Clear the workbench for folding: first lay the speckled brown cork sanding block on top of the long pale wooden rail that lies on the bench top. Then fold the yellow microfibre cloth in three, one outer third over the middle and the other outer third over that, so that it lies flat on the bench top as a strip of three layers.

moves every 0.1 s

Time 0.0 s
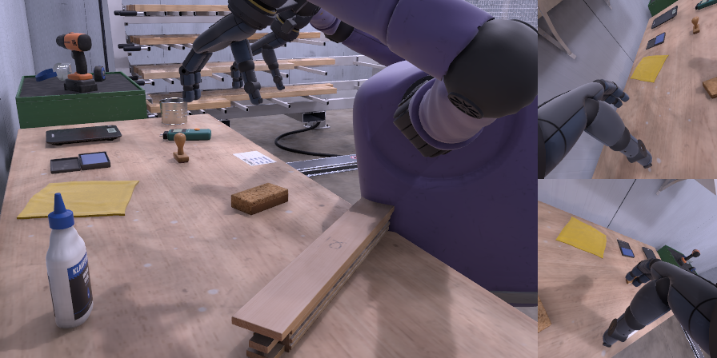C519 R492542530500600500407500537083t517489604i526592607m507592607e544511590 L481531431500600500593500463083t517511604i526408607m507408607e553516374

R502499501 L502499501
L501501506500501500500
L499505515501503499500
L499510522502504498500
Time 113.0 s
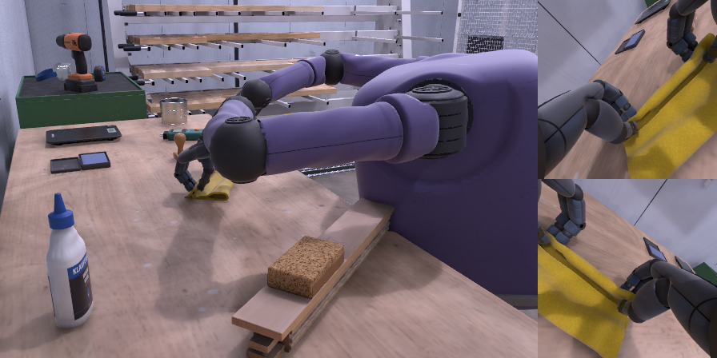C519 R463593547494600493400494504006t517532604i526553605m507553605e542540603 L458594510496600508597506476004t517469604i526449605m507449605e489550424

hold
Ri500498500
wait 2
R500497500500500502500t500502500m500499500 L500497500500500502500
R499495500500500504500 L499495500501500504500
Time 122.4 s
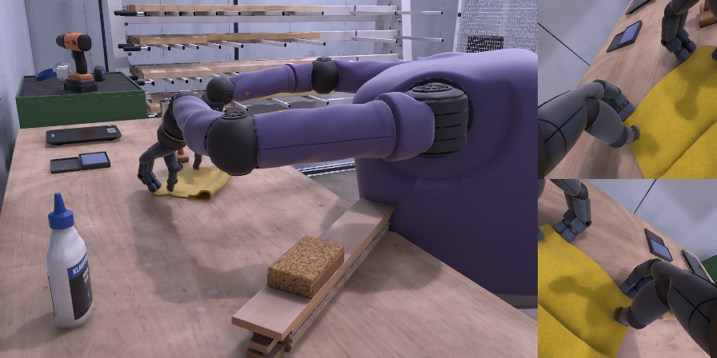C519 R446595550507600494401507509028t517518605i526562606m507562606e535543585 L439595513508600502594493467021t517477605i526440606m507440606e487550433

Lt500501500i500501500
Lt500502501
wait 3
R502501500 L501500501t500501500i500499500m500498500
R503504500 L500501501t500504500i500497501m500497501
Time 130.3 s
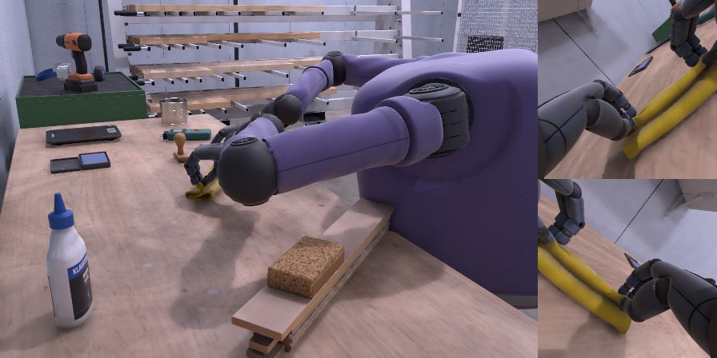C519 R469591545463593499408463511000t517534603i526550606m507550606e545542608 L461590509466593517588538472000t518464604i526449606m507449606e492556417

hold
Rt501508498
hold
Rt501509497i500491496
R501499500m500495498
Rt501509497
R501499500
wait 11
R498497501500500496500t501508497i500492496 L498497500498500496500t500492497i500508497m500504499
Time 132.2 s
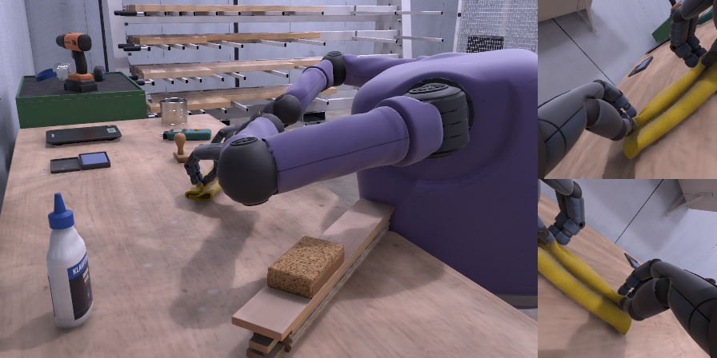C519 R469591545464593499407464510000t517535604i526550606m507550606e545542608 L461591509467593516589536471000t518464604i526449606m507449606e492556417

R494495502499499492500t500500499i500498499m500500499 L494495500497500492500t500500499i500503499m500500499
R495493502498499489500t500490501i500506500m500507500 L494494501496500489500t499511501i500495500m500494500
R498494502498499486500t499489502i500507501 L496495501495501487500t499512501e496487506
R500495501498499485500t499479502i500517501m500516501 L499495500494501486500t499522501i500485500m500485500
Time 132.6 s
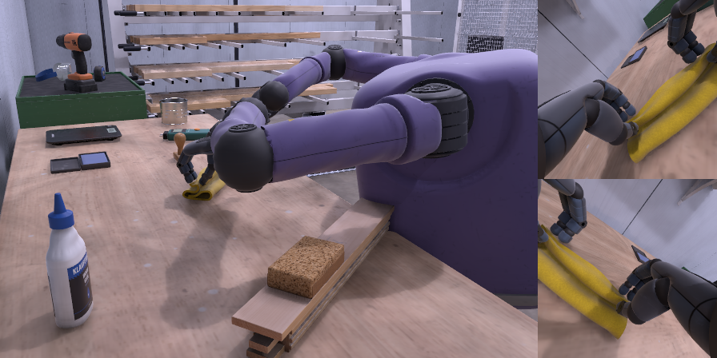C519 R467589546482598496402482510014t517526605i526556606m507556606e544537606 L459589509484598510593518469014t517474605i526444606m507444606e491551419

R501496500498499485500t500491501i500506501m500506501 L501496500495501485500t500510501i500494501m500494501
R502497499499499485500t500484500i500514500m500514500 L502497500495501486500t500516500i500486500m500486500
R503498500499499486500t500497500i500502500m500502500 L503498500495501487500t500504500i500497500m500497500
R504499500499500489500t500487500i500513500m500513500 L504499500496500489500t500514500i500486500m500486500
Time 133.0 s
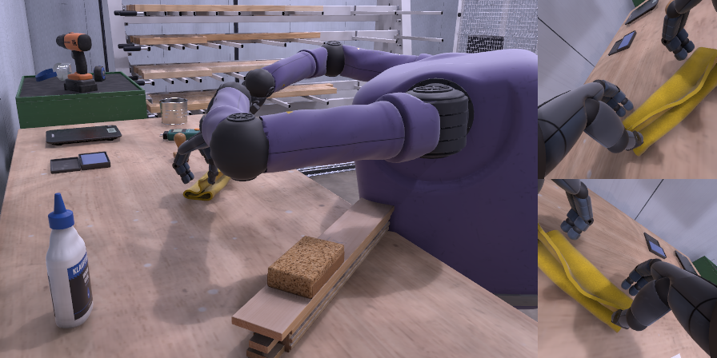C519 R468589546504600494400504509039t517513606i526568607m507568607e542534602 L460589508506600503594496467040t517488605i526432607m507432607e489548422

R504499500499500491500t500498500i500502500m500502500e497498493 L505499500497500492500t500503500i500497500m500497500
R504499500499499494500t500487500i500513500m500513500 L504498499498501495500t500513500i500487500m500487500
R504499499499500497500i500510499m500510499 L503498499499500497500
hold
